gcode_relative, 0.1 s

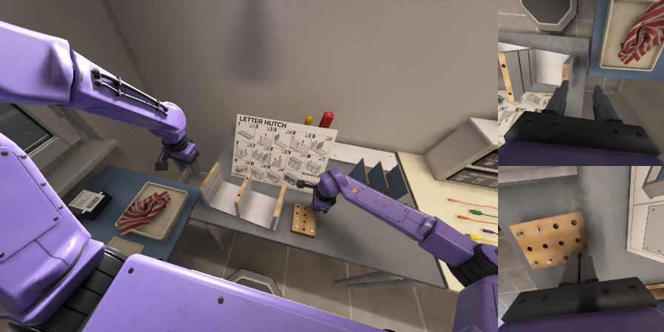R 463 -171 47, 0 0 -100, 100 -2 0, 6. L 411 307 229, 1 0 -100, 13 99 0, 46. Base. Head 14 52. Camera 123 18 698, 60 15 -79, 24 -97 0

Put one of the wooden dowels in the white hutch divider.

T1 G91 G1 X0.5 Y0.2 Z3.0 A0.0 B0.0 C0.0 S0.0
